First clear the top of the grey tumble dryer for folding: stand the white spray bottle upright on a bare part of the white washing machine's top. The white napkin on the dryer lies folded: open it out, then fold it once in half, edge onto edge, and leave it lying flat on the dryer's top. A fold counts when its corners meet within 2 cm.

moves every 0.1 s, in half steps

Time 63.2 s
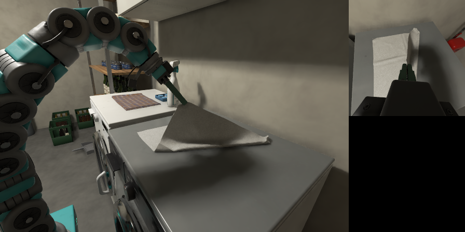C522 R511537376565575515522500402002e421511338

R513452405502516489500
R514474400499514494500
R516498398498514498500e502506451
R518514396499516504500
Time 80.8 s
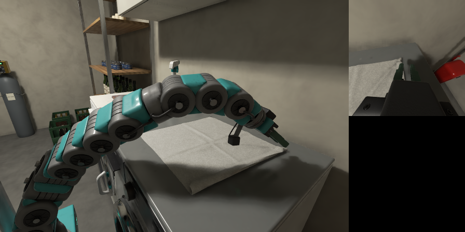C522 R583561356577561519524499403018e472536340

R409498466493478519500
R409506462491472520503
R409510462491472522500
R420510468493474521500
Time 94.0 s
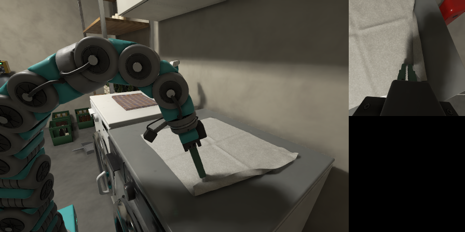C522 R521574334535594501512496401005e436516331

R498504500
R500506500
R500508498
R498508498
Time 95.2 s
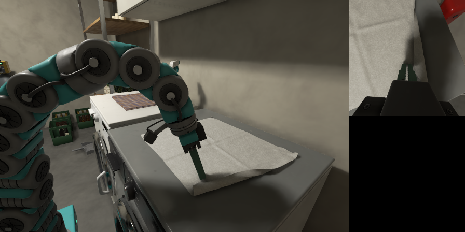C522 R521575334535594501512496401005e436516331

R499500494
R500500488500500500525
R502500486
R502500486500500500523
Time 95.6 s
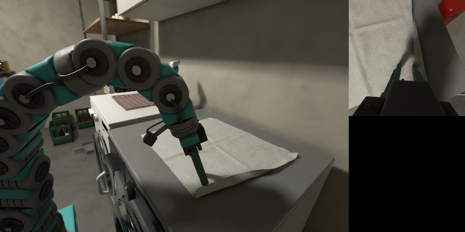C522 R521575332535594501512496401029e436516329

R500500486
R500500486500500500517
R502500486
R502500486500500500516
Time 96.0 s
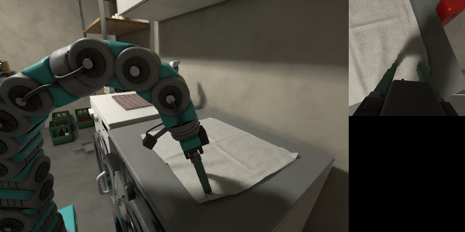C522 R521575328535594501512497401060e437516327

R502500486
R502500488500500500516
R504500485
R504500487
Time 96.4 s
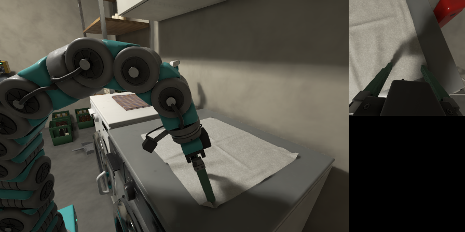C522 R522575325535594502512497401080e437517326

R501500492
hold
hold
hold
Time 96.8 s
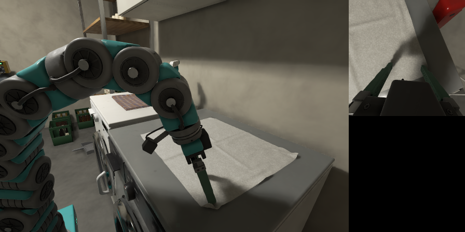C522 R522575325535594502512497401080e437517325

R499498494502500500500
R498498488506502501500
R497496478506504501500
R498496472504504499500
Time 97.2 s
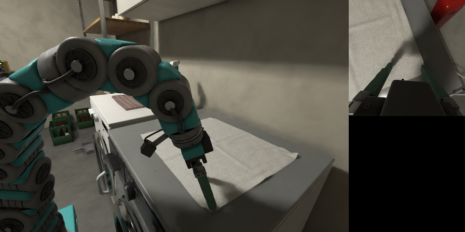C522 R521574322535594504510501401080e437517322

R498490472503502495500
R500482476503500493492
R511464492500496488500
R528452512499492480479
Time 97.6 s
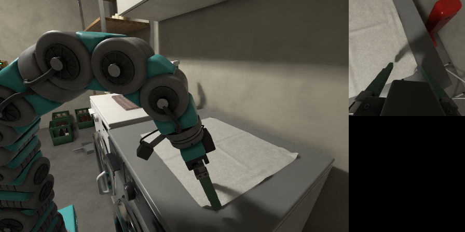C522 R523569318541591506512501401072e435517318

R555466528500486478500
R579486536503480479477
R591496540505476481500
R594498542505476481481
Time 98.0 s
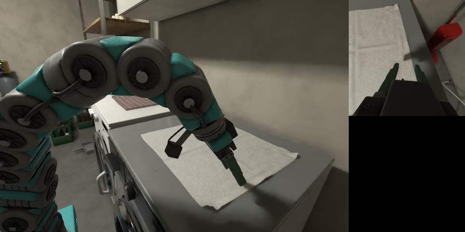C522 R541565326552584516527501404040e443520319

R590496542505476481500
R585496539505478481488
R570498531505482483500
R550496524504486485500
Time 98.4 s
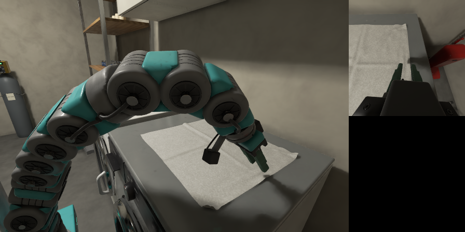C522 R556565333557578526541501409024e458527320

R527498514503492491500
R509496505
hold
hold
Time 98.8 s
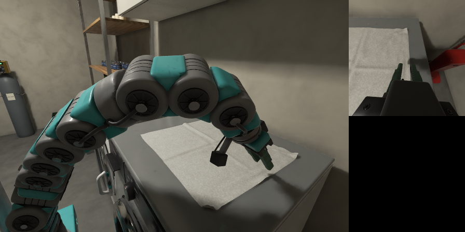C522 R560564334559575529544500410024e461529320

R498498500500500498500
hold
R498500500500500500500
R502518502499500504500
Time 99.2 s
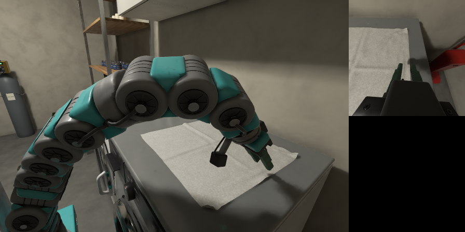C522 R560565335559575529544500410024e461529320

R507534505495498509500
R507538505495498509500
R507532505495498507500
R502516502
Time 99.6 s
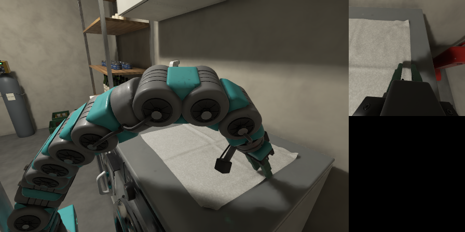C522 R562573336554580527545500411024e465532322

R500504500500500502500
hold
hold
hold
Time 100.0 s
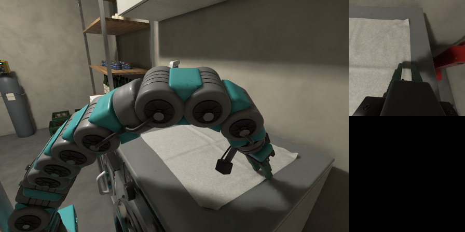C522 R562573335553580527545500411024e466532322

R498502500
R498506500
R498506500
R498504500
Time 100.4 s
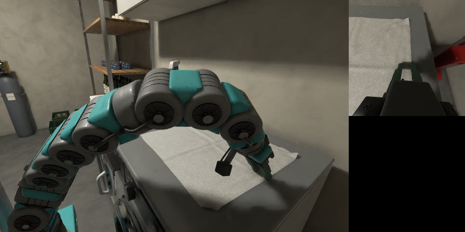C522 R562574336554580527545500411024e466532322

R498508500
R498498500500500500500
hold
hold
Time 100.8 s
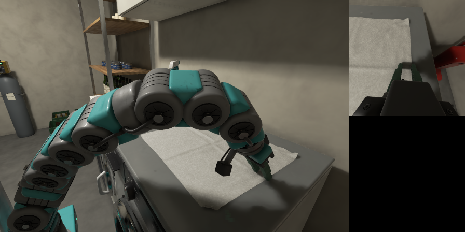C522 R562574336554580527545500411024e466532322

hold
hold
hold
R498500500
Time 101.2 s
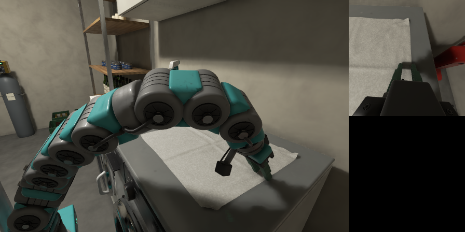C522 R562574336554580527545500411024e466532322

R498500500500500500490
R498500500500500500490
R498500500500500500490
hold
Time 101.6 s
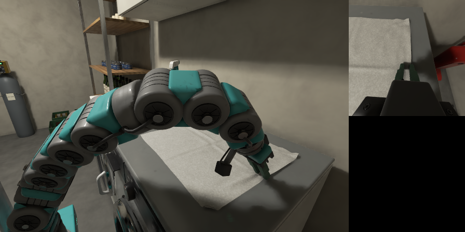C522 R562574336554580527545500411014e465532322

hold
hold
R498500500500500500494
hold
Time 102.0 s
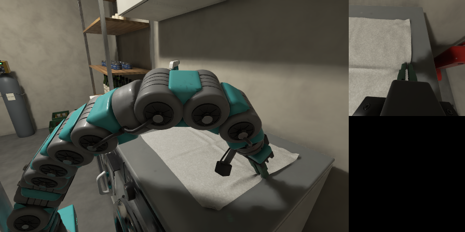C522 R562574336554580527545500411006e465532322

R496500499500500502503
hold
R498500500
R500500500500500500495
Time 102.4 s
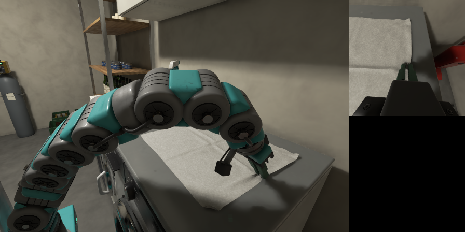C522 R562574336553580527545501411007e466532322

hold
hold
hold
R498500500
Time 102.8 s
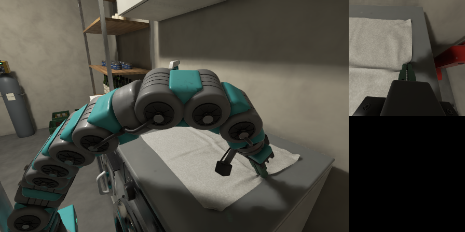C522 R562574336553580527545501411002e466532322

hold
hold
hold
R495486505500500498500
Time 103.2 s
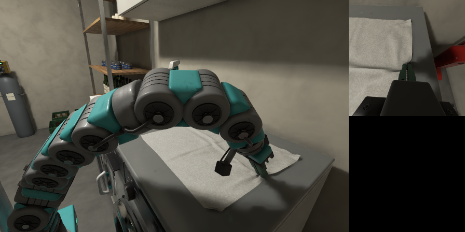C522 R562574336553580527545501411002e466532322

R490474512501500496500
R488466512501500494500
R489472510501500496500
R493484507
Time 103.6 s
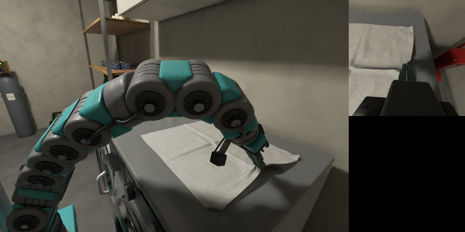C522 R560568338556578528545500411002e462530322

hold
R498496500
hold
hold
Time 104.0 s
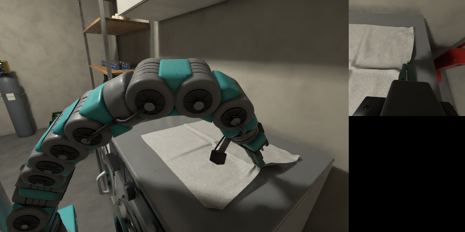C522 R560568338556578528545500411002e462529323

R487476520503498495500
R474454541505498491500
R462438555504498489500
R461432561506498489500
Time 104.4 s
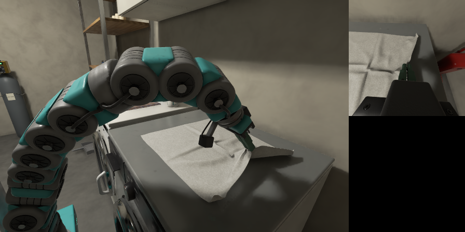C522 R556560346560574530546500411002e455525324

R461430563506498489500
R457430564507496491500
R456432566507496491500
R458436567507498491500
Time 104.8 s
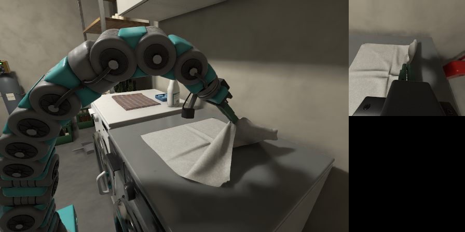C522 R546543362565567535547500412002e445518329

R454440568505498491500
R454448568503496493500
R455486572500496502500
R455528574494498513500
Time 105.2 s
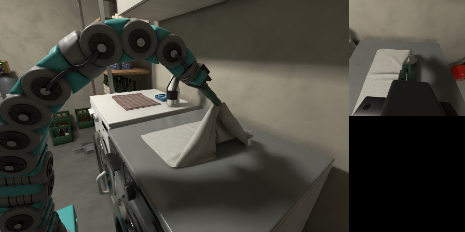C522 R536538378566566537549500413002e436514337

R457550572489498520500
R458560567489498522500
R458568565489498522500
R457568564487496522500
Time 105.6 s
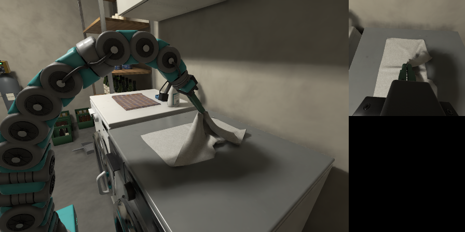C522 R527551393554578531550500413002e435514349

R461568563487496522500
R465568558489498520500
R469556545490498516500
R475538532494498513500
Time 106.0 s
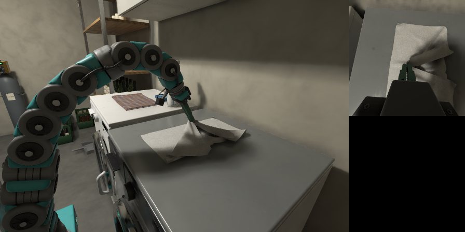C522 R520565405542587525551499414002e437517360

R487520518
R497508507498500502500
hold
R500498498
